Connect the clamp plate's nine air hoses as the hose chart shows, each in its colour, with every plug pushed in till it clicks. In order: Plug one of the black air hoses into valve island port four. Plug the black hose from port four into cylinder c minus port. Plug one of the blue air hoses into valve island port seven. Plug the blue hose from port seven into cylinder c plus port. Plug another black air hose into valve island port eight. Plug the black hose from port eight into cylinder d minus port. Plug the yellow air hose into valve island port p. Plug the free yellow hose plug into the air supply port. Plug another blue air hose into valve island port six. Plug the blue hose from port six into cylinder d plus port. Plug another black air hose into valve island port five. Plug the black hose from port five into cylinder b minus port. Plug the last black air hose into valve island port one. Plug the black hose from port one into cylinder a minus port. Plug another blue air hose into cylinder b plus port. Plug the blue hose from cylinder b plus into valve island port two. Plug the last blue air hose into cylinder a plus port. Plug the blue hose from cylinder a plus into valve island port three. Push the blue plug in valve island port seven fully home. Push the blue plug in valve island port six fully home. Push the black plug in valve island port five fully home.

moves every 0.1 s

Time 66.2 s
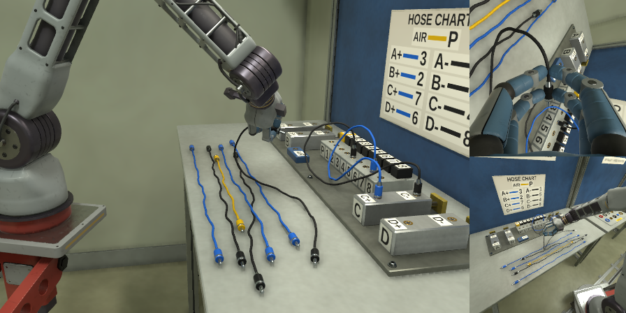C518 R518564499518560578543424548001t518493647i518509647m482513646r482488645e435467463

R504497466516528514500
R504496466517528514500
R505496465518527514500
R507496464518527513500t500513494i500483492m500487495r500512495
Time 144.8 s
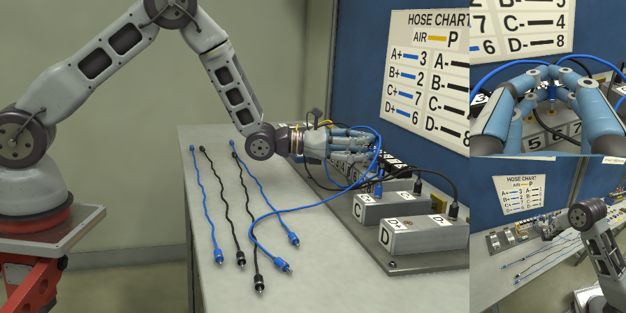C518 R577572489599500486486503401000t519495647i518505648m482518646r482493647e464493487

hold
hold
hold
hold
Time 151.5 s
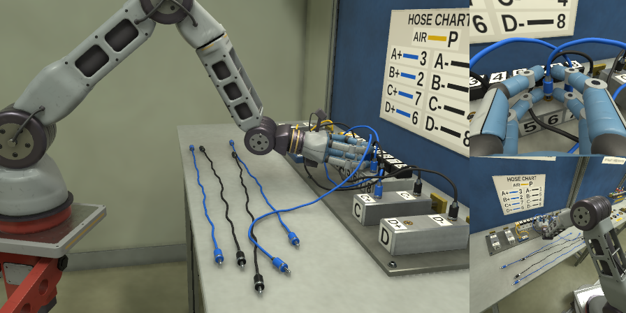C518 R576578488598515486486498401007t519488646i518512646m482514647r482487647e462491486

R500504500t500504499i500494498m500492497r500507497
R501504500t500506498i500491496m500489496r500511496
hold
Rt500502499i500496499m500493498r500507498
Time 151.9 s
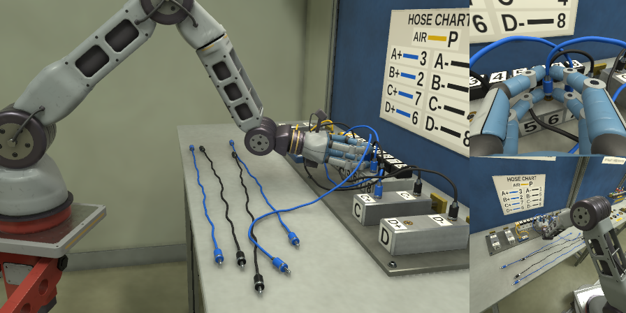C518 R576578488598515486486499401003t519491646i518509645m482513647r482488646e462491486

Rr500506498
Ri500497499
Rm500494498r500505498
R500503500
Rt500501499i500498499
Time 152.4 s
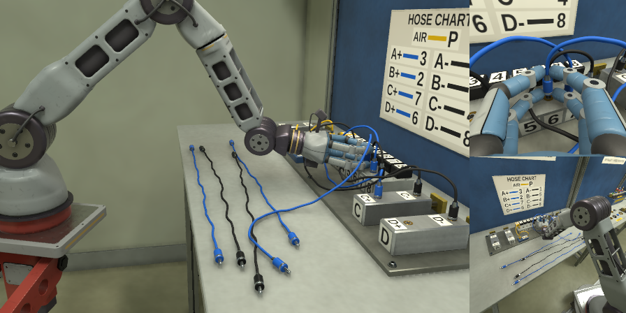C518 R576578488598515486486499401004t519490646i518510646m482513647r482487646e462491486

Rt500499500i500501500m500497499r500502499
Rt500494501i500506501m500502500r500497500
Rt500491501i500509501m500506500r500494500
Ri500508501m500506500r500493501
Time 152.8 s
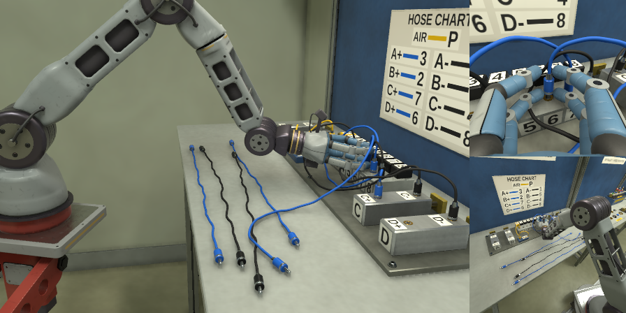C518 R576578488598515486486499401017t519483647i518516647m482516647r482486646e463491486

Rm500505500r500492501
Rm500502500r500492501
Rr500491501
R500502501r500491502
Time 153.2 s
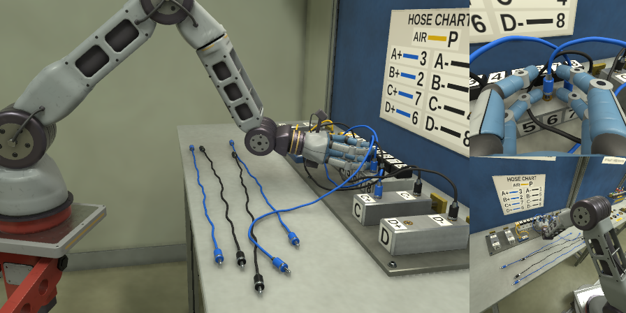C518 R576578488598515486486499401022t519481647i518519647m482520647r482484645e463491486

R500501501r500490502
R500499501r500491502
R502494501
R503488500
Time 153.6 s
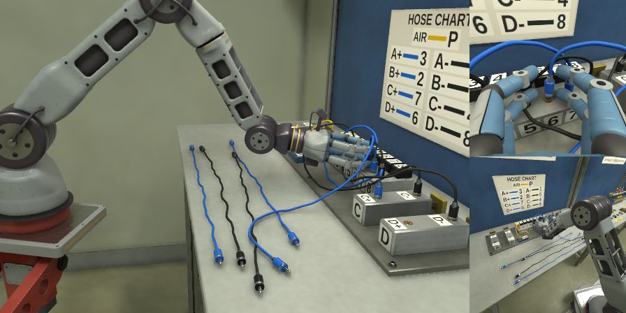C518 R576577488598515486486498401022t519480647i518519647m482520647r482476647e462490486

R503484499499500495500
R503484499499500491500r500499500
R501489500499500490500r500503500
R500490500499500490500r500504500
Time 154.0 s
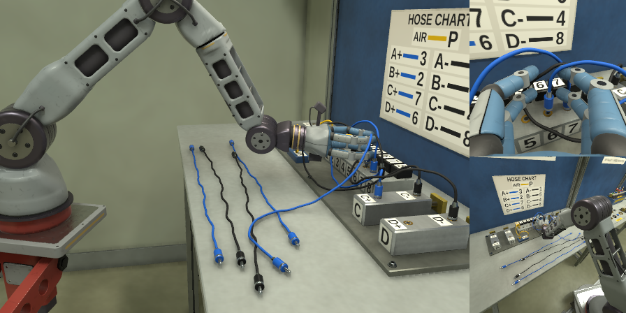C518 R577571488599504486486498401024t519481647i518520647m482520647r482477647e462490486

R499495501499500493500i500500499r500504499
R500498501r500503499
R500499500499500499500
Rt500502500i500496499m500498500r500502500
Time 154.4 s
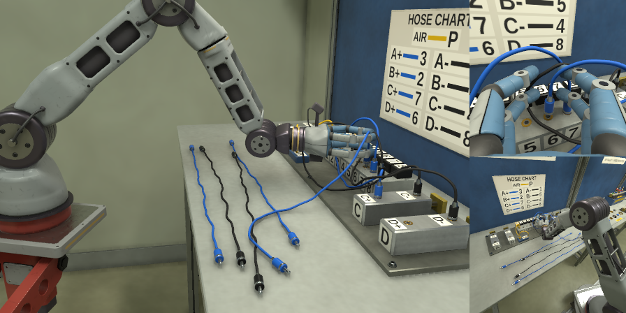C518 R577570488599500486486498401025t519481647i518522647m482520647r482480646e463492486

Rt500505500i500494500m500494500r500505500
R500499500t500505500
Rt500505500i500495500m500494500r500505500
Rt500506500i500494500m500494500r500505500
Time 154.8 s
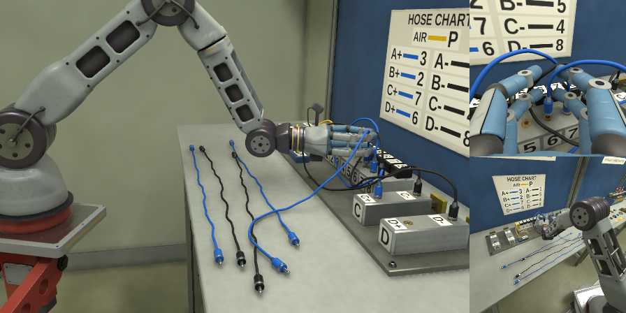C518 R577570488599500486486498401016t519486647i518517647m482513647r482485647e463492486

Rt500506500i500493499m500494500r500505500
Rt500506500i500493499m500494500r500505500
Rt500506500i500492499m500494500r500505500
Rt500507499i500492499m500494499r500505500
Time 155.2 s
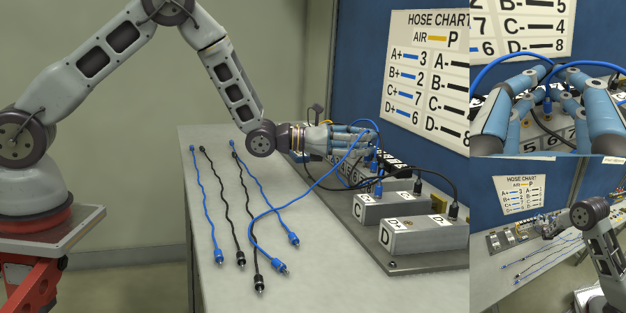C518 R577570488599500486486498401008t519491648i518515648m482508648r482489647e463492486

Rt500508499i500491499m500499499r500500499
Rt500508499i500496498r500500499
Rt500507497i500488495m500490496r500510496
Rt500513493i500478490m500481492r500519493
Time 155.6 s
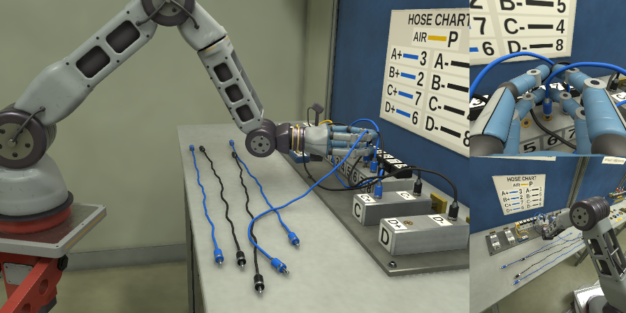C518 R577570488599500486486498401002t519496648i518514648m482504646r482493646e463492486

Rt500517490i500470485m500474487r500526488
hold
Rt500513493i500478489m500482491r500519490
Ri500478489m500483491r500518490
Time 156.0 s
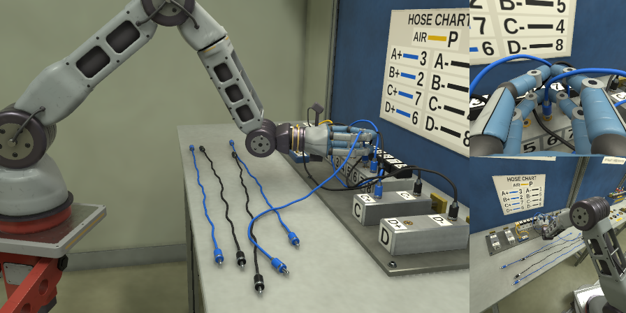C518 R577570488599500486486498401000t518497647i518510648m482502646r482494647e463492486

Rt500514492i500476488m500481489r500521489
Ri500477488m500482489r500520489
Rt500506496i500485492m500491494r500512493
Rt500494499i500498497m500505499r500499498
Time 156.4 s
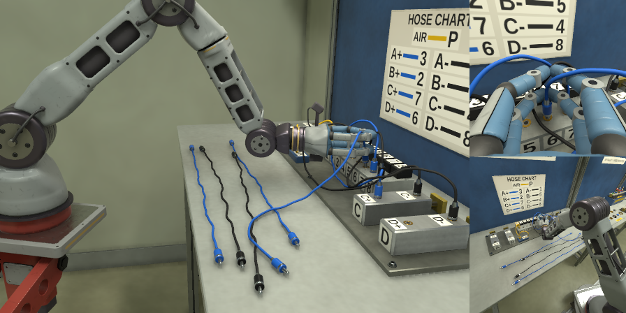C518 R577570488599500486486498401000t518496646i518510647m482504646r482493647e463492486

Rt500487500i500506499m500513501r500491500
Rt500488500i500507499m500512501r500490500
Rt500490501i500508501r500492501
Rt500497500i500504500
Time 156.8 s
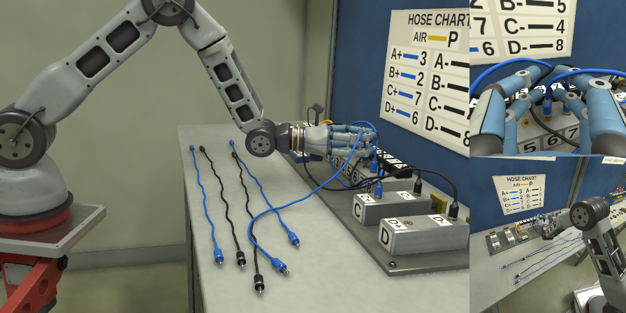C518 R577570488599500486486498401019t518482647i518517646m482515646r482484646e463492486

Ri500501500
R500500500500500501500t500502500
R498500501501500504500
R496500501501500508500
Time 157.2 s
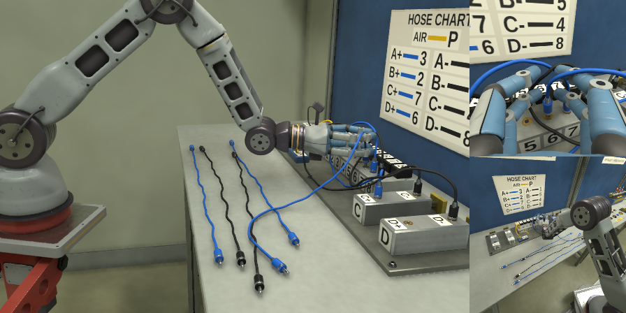C518 R576570488599503486486498401018t518484647i518517646m482516647r482484647e462491486

R495500501501500510500
R495500501501500509500
R497500501501500505500
hold
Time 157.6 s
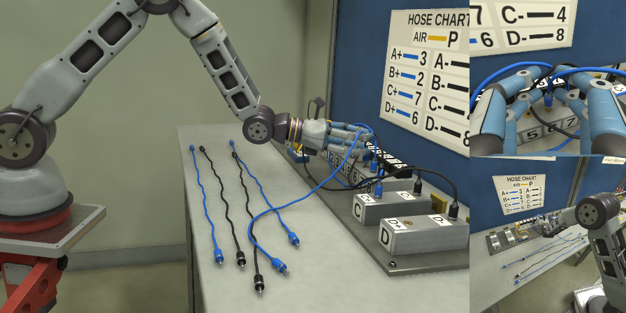C518 R575570489598513486486498401017t518484647i518517646m482516647r482484647e458486485

hold
Rm500499500r500501500
Rt500504500i500497500m500496500r500504500
Rt500505500i500496500m500495500r500505500
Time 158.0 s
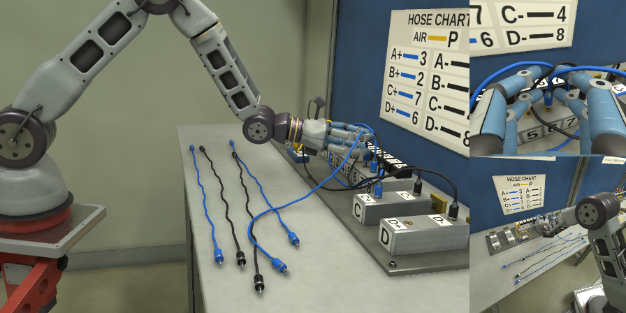C518 R575570489598513486486498401014t518486647i518516646m482514647r482486647e458486485

Rt500505500m500495500r500505500
Rt500505500i500496500m500495500r500505500
Rt500505500i500496500m500495500r500505500
Rt500505500i500495500m500499500r500501500
